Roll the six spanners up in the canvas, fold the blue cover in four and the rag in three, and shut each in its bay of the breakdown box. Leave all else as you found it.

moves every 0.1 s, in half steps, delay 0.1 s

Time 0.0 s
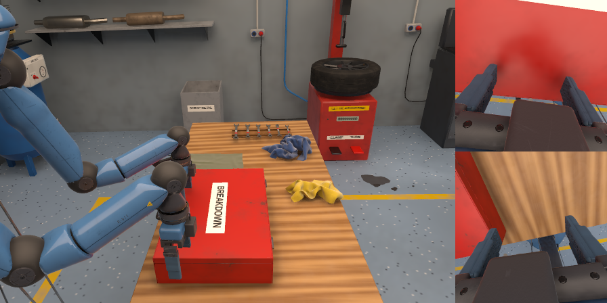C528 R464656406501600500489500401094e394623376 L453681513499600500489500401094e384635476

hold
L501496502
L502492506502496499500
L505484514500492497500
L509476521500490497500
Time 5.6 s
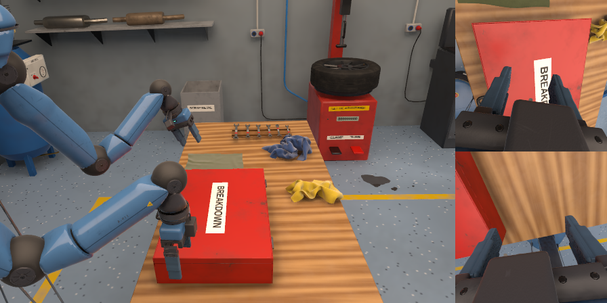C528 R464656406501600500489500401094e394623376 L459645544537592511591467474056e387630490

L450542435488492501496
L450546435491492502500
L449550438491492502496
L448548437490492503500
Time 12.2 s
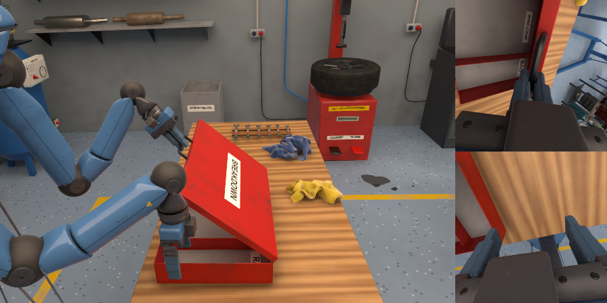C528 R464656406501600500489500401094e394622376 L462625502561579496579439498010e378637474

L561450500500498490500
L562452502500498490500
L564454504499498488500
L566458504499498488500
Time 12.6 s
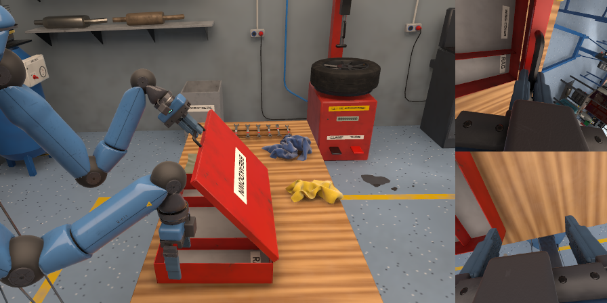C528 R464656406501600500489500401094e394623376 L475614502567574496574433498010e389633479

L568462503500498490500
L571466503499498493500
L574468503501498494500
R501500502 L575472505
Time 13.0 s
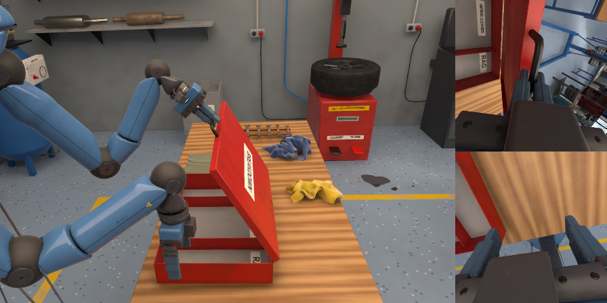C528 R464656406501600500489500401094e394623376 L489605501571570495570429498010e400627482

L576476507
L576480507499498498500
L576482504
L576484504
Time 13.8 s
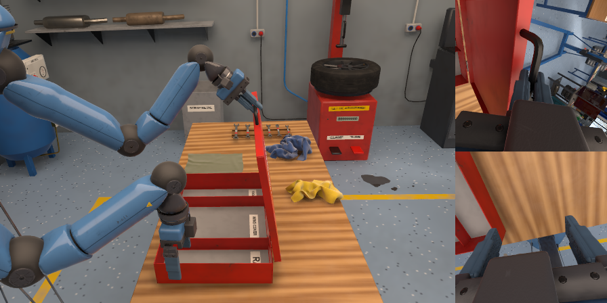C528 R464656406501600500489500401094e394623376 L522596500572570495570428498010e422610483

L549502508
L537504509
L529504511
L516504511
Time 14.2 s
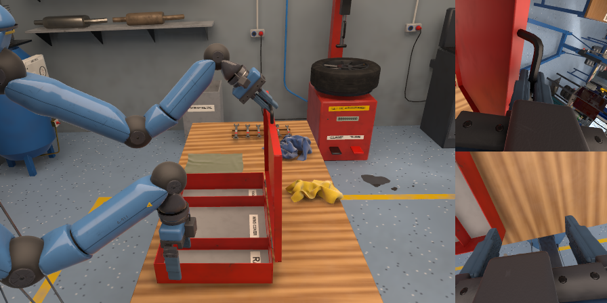C528 R464656406501600500489500401094e394623376 L533596499572570495570428498010e429602483

hold
hold
hold
L512502509
L528500506
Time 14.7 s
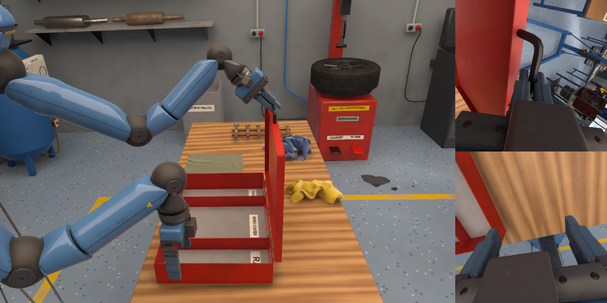C528 R464656406501600500489500401094e394623376 L534596499572569495569428498010e429601483

L533500507
L532500508
L529500508
L527500509
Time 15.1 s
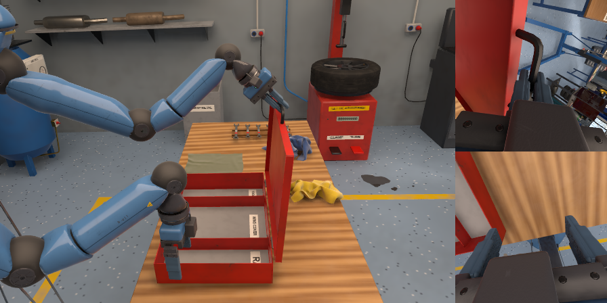C528 R464656406501600500489500401094e394623376 L541596499572570495570428498010e432596483

L527502509
L525502509
L515500509
hold
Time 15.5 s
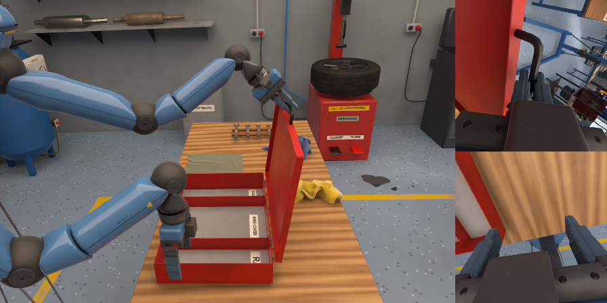C528 R464656406501600500489500401094e394623376 L547597499572570495570428498010e436591483

hold
hold
L497498510502498499510
hold
hold
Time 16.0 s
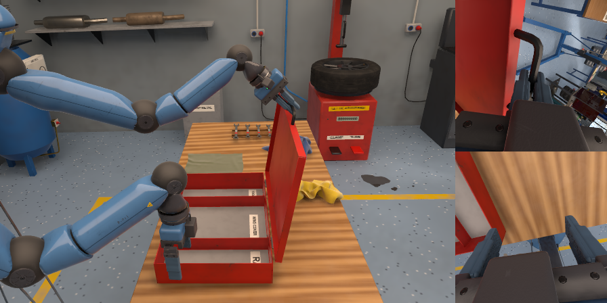C528 R464656406501600500489500401094e394623376 L548597499572569496569428498015e436591483

L496498505500498500500
L498502501
hold
hold
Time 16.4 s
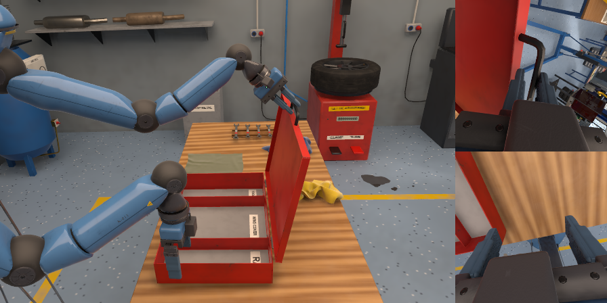C528 R464656406501600500489500401094e394623376 L548597500572569496569428499020e436591483

hold
hold
hold
L509504498498500501505
L518508496
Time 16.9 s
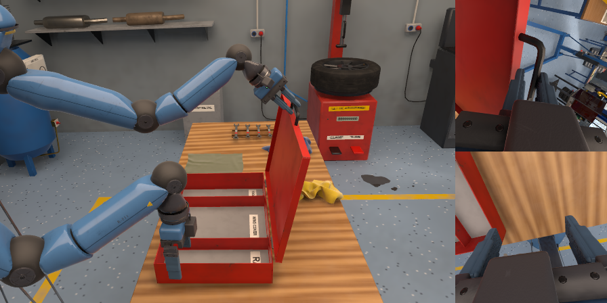C528 R464656406501600500489500401094e394623376 L548597500572569497569428499020e436591483

L522508498500500500500
L523508497500500500497
L523506497
L522502498
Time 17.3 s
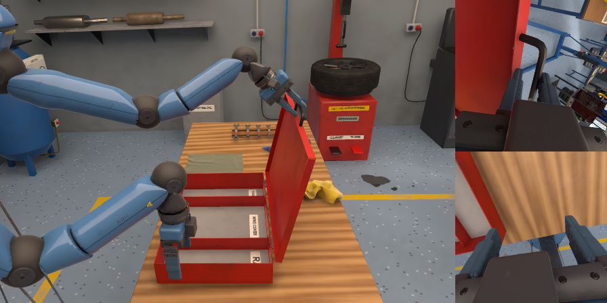C528 R464656406501600500489500401094e394623376 L553599500572570496570428499025e439585482

hold
L503498500
hold
hold
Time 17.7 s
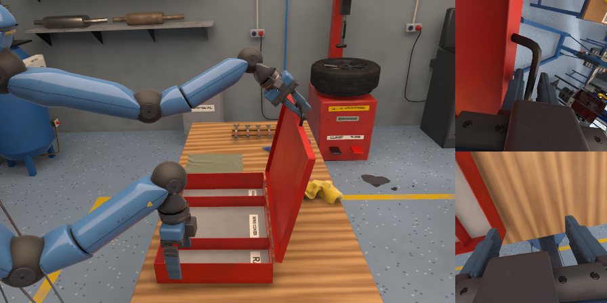C528 R464656406501600500489500401094e394623376 L556599500572569496570428499022e440583482

hold
hold
R497502492501496494500 L484492499500500500505
R492506483500492490500 L472482499
R487508480500492487500 L463468501
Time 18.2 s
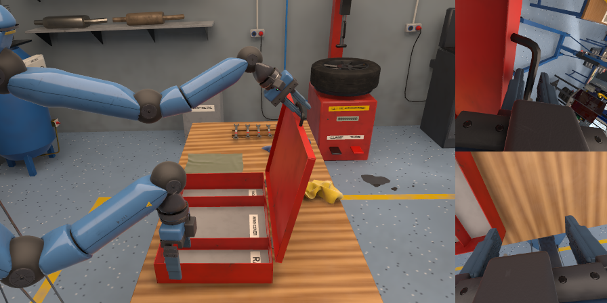C528 R464657405504600500492501400094e392625374 L554598500572569496569428499022e438586482

R484508479499492486500 L457458500
R484508479497490487500 L453456498
R485508481499490488500 L452462500503502500500
R486510483500492487500 L447490506510510503500
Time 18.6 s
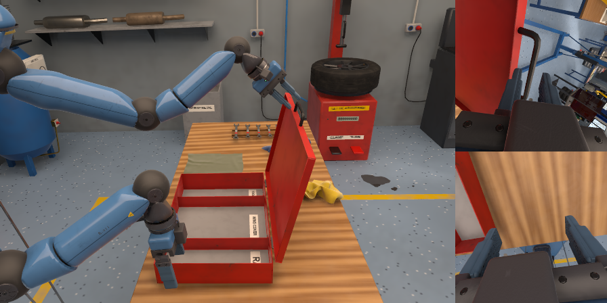C528 R461658401513599500498501400094e385629372 L546590500572569496569428499027e436590483

R486510483500492487500 L442518510518520504500
R488506481500490487500 L436530509522526503500
R487502480499490488500 L435532508524526504505
R479500470498488491500 L433530509524524504500
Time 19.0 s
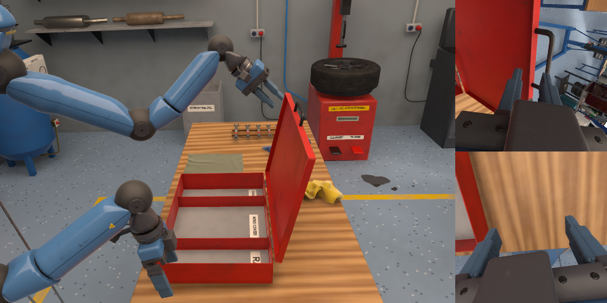C528 R458660396523597502506501400094e375634367 L531592501570571496569431478027e428601484

R473500462501484494500 L435526510524524504508
R469500461502482496500 L435528510524526504500
R469502463503482498500 L435530510524526504500
R467502465503484498500 L434530513522524506500
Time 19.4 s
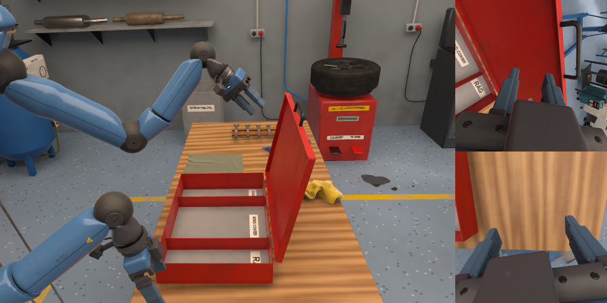C528 R453660390527596505517500401094e368637362 L518598503568573496565437456035e422609485

R467502465502484496500 L434528513522524506505
R466502463502482496500 L436528512524526504500
R465502461502482496500 L439530509522526503500
R465500461500482497500 L449538509521526507500
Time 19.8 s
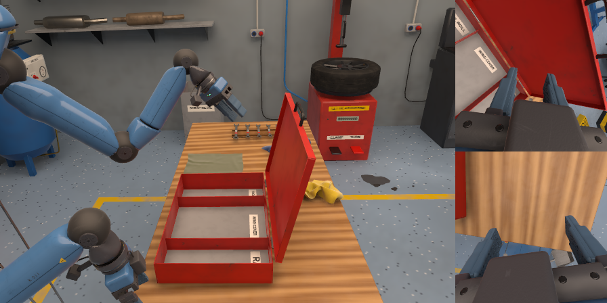C528 R446661381529595511530502405094e359639358 L503604506565576497556449435040e414617485

R466500463500482497500 L457546510517528509500
R470504465502484496500 L462550509517530509500
R472506464502484496500 L463550511517530509500
R469502463502482496500 L460548511517530512500
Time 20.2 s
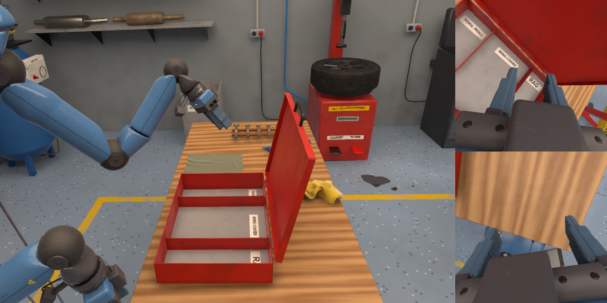C528 R437661372530594517544502410094e347640354 L492615508559581494540465415040e404623485

R469498463500482497500 L460546511519528511500
R469500463500482497500 L459546506517528509500
R471502462502482496500 L458548505517528509500
R468504462502484496500 L459548506517528509500
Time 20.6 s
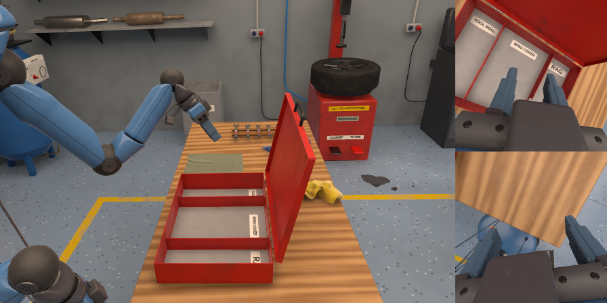C528 R431661365530593522555502417094e342640354 L484625510552585493524478406040e400626485

R468504462500484497500 L459548506516530511500
R467502465500482497500 L457546510516530511500
R469500466503482498500 L458546515517528509500
R466500463503482498500 L458546515517528509500
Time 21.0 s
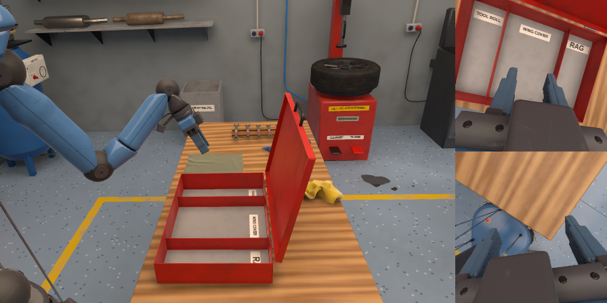C528 R424662356529592527566501425094e336640356 L474636511544590493503491400040e393630483

R464502460500482497500 L459546512517528509500
R465500461500484497500 L459548512517528509500
R466496463502484496500 L458548515517530509500
R466498463502482496500 L460542514513530510500
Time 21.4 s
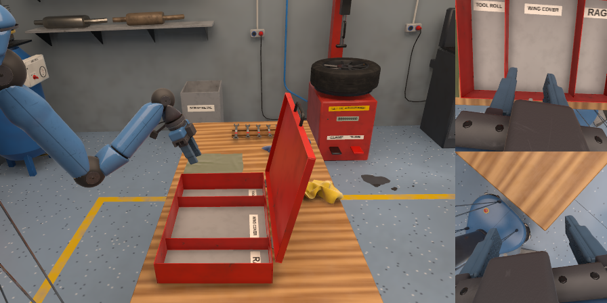C528 R417662348527590533576501435094e333639359 L465646515536593497481504402040e386634480

R469502466500484497500 L461534512509530511500
R481502479500490500500 L460530514507532512500
R492502493500496500500 L457530513507532512500
L459530512507530512500
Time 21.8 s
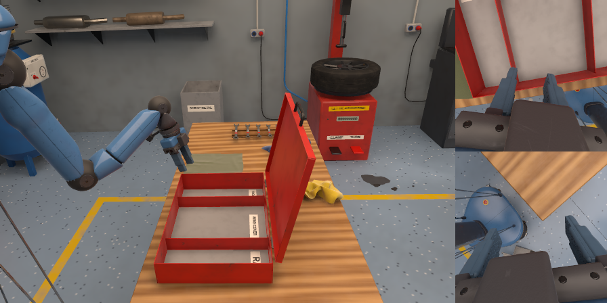C528 R410662341526589537583499444094e334639362 L456655518528596497457509410040e382635479

R500500500 L460528514505530514500
L460526514505532514500
L458528515507532512500
L457530513506530511500
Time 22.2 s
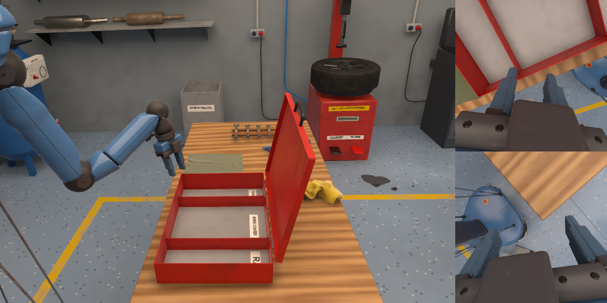C528 R410662341526589537583499444094e334639362 L447661521517598495436508424040e379636478

L459530512506532511500
L457528513507532512500
L457526516507530512500
L458528515507530512500
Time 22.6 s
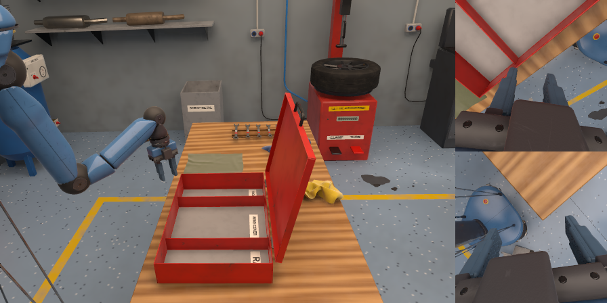C528 R410662341526589537583499444094e334639362 L437668524508600497419505442040e376637477

L461528512506530511500
L478516507503518508500
hold
L500500500
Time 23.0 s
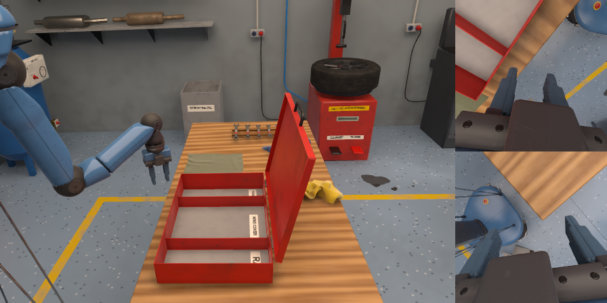C528 R410662341526589537583499444094e334639362 L429673526499600500409500460040e373638475

hold
hold
B500501500
B500504499
B499507498
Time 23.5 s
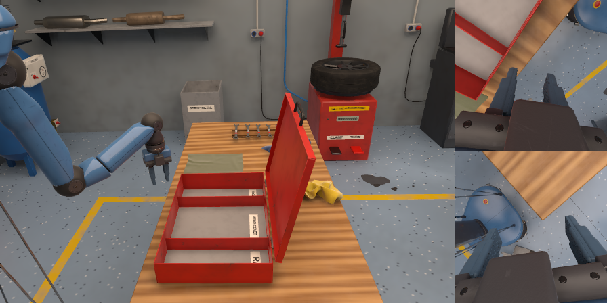C528 R410662341526589537583499444094e334639362 L429673527499600500409500459040e373638476

B499510497
B499512497
B499515497
B498517496
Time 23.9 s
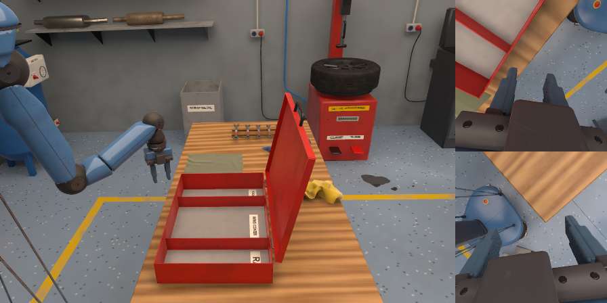C528 R410662345526589537582499443094e334639368 L431673531499600500408500460040e374638481

B498520495
B498523494
B498525493
B497527493
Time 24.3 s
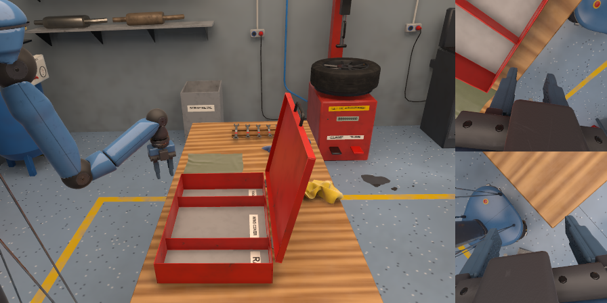C528 R409662352527589537582499442094e334639375 L432673537499600500408500461040e375638488

B497530493
B497532492
B497534491
B497537490
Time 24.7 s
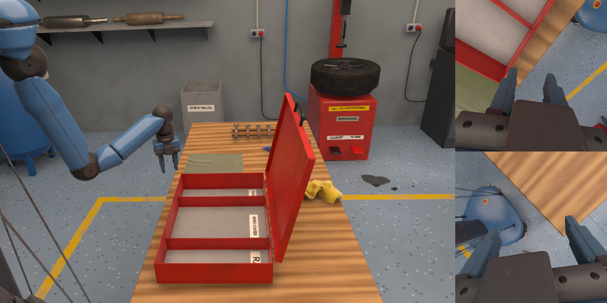C528 R408662365528589536580499440094e333639392 L436673550499600500407500464040e378638503

B497539490
B497540490
B496542489
B496544489
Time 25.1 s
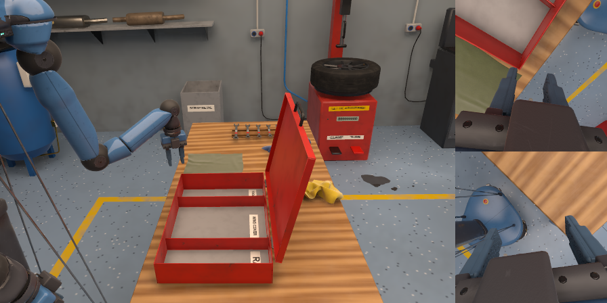C528 R407662380529589535578499438094e333639410 L441673564499600500406500467040e382638520

B496546488
B496547488
B496549488
B496550487
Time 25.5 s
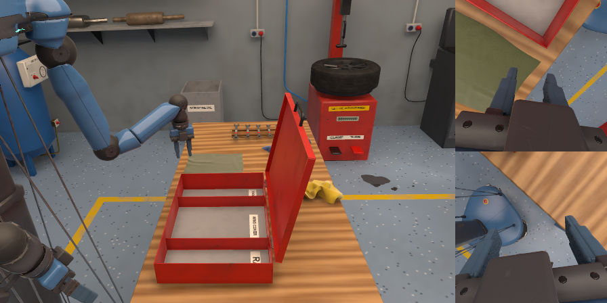C528 R407662396530589534576499435094e334639426 L447673578499600500405500470040e385638534

B496551487
B495552487
B495553486
B495554486
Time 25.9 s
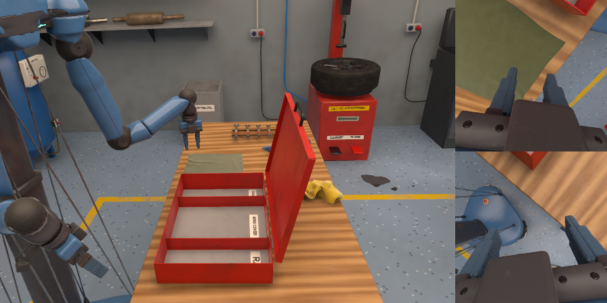C528 R407662416531589533573499432094e335639449 L455673597499600500403500474040e391638555

B496555486
B496555486
B495556486
B495556486
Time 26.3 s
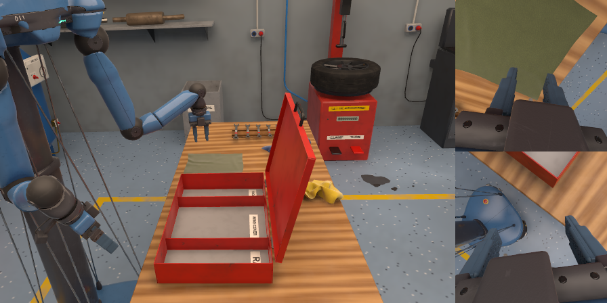C528 R408662437533589531570499429094e338639473 L464673616500600500402500478040e399638577

B495556486
B495556486
B495556486
B496555486
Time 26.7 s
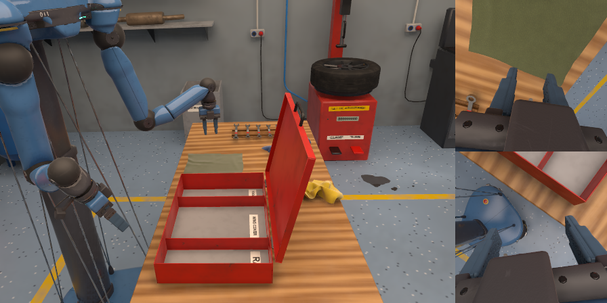C528 R411662459534589530567499426094e342639498 L474673635499600500402500483040e407638599

B496554486
R502500499 B495554486
B495554486
B496553486
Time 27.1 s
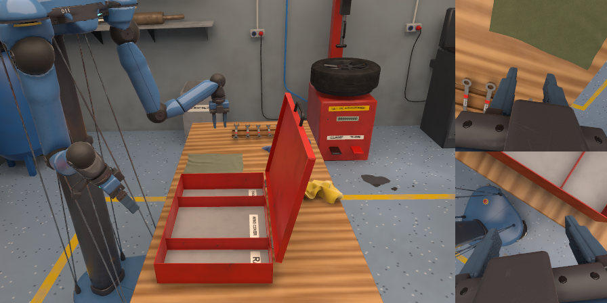C528 R414662481535589528564499423094e347639522 L485673653499600500401499487040e416638620

B496552486
B495551487
B495550488
B496549488
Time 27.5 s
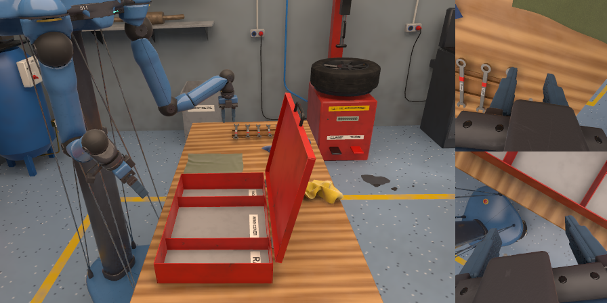C528 R418662503536589527560499420094e354639550 L497673672499600500400500492040e428638645

B496548488
B496546488
B496544488
B497542489
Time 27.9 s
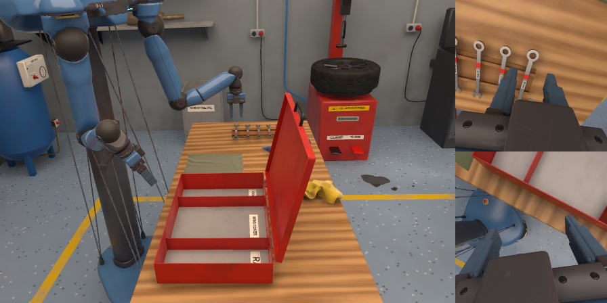C528 R423662521537589525557499418094e360639570 L508673687499600500400500495040e438638662

B497540490
B497538491
B497536491
B497534491
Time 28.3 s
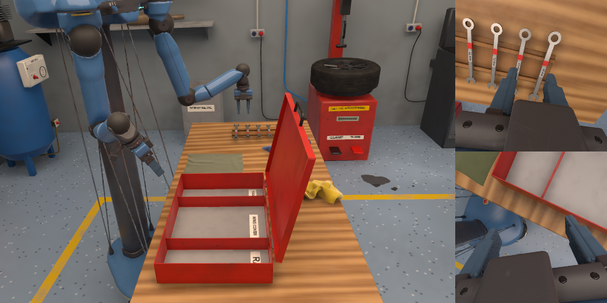C528 R426662534538589524555499416094e364639583 L516673698499600500400500498040e444638673

B497532492
B497530492
B497527493
B498525494
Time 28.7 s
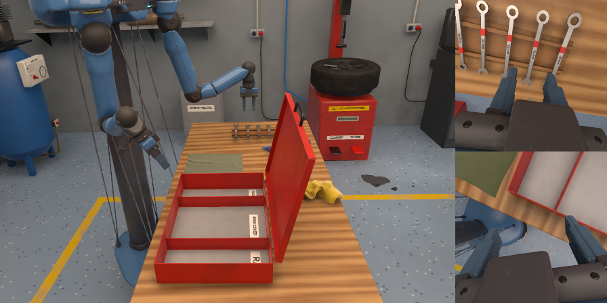C528 R430662546539589523553499415094e369639597 L524673707500600500400500501040e452638684

B498522494
B498520495
B498517496
B499515496
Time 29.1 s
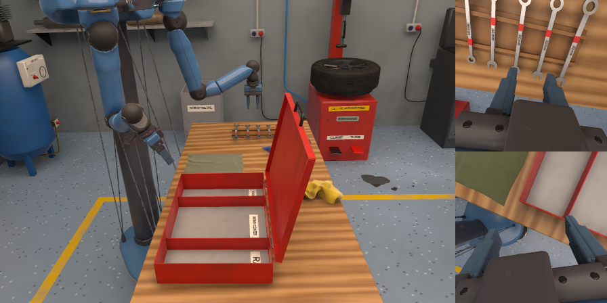C528 R433662555539589522551499414094e373639606 L530673714499600500400499503040e457638692

B499512497
B499509498
B499506498
B500504499
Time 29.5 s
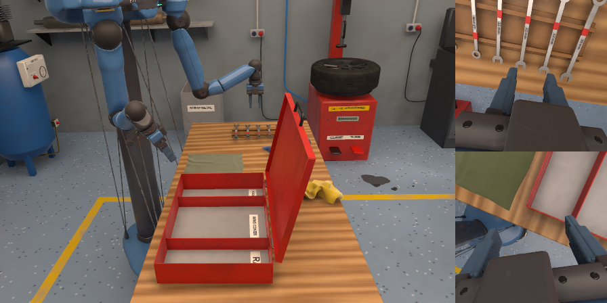C528 R434662559539589522550499413094e375639611 L533673718499600500400499503040e460638696

hold
hold
hold
R500506500e500506500 L500506500e500506500
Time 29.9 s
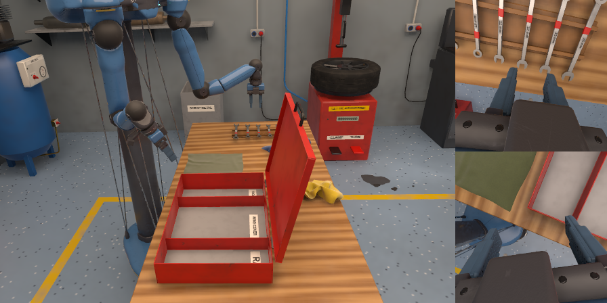C528 R435662560539589522550499413094e375639612 L533673718500600500400500504040e460638697

R500520500e500522500 L500520500e500522500
R498536501e500536500 L500536500e500536500
R500546500e500542503 L500546500e497542500
R500548500e498540504 L500550500e497542500
